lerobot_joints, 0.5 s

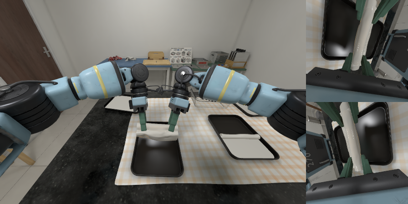R joints 124 23 -91 75 -52 97 -31, 495 -72 74, -49 26 -83, 86 1 -51, 26. L joints 127 13 -94 68 126 -101 -30, 497 37 77, -49 -12 -86, -87 0 50, 26. Torso joints 378. Base. Head 0 35. Camera 213 0 397, 82 0 -57, 0 -100 0
{"right_j1.pos": 124.2, "right_j2.pos": 22.6, "right_j3.pos": -91.4, "right_j4.pos": 74.9, "right_j5.pos": -51.8, "right_j6.pos": 96.7, "right_j7.pos": -31.4, "right_grip.pos": 23, "left_j1.pos": 126.5, "left_j2.pos": 12.6, "left_j3.pos": -93.9, "left_j4.pos": 67.6, "left_j5.pos": 126.2, "left_j6.pos": -101.5, "left_j7.pos": -30.0, "left_grip.pos": 24, "t1.pos": 377.6, "forward.pos": 0.0, "left.pos": 0.0, "turn_left.pos": 0.0, "pan.pos": 0.1, "tilt.pos": 35.1}

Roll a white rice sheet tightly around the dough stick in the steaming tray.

{"right_j1.pos": 127.7, "right_j2.pos": 26.4, "right_j3.pos": -91.1, "right_j4.pos": 84.7, "right_j5.pos": -61.6, "right_j6.pos": 87.9, "right_j7.pos": -29.9, "right_grip.pos": 22, "left_j1.pos": 131.2, "left_j2.pos": 16.1, "left_j3.pos": -94.7, "left_j4.pos": 78.0, "left_j5.pos": 117.3, "left_j6.pos": -92.3, "left_j7.pos": -26.9, "left_grip.pos": 23, "t1.pos": 380.2, "forward.pos": 0.0, "left.pos": -0.2, "turn_left.pos": 0.0, "pan.pos": 0.1, "tilt.pos": 35.1}
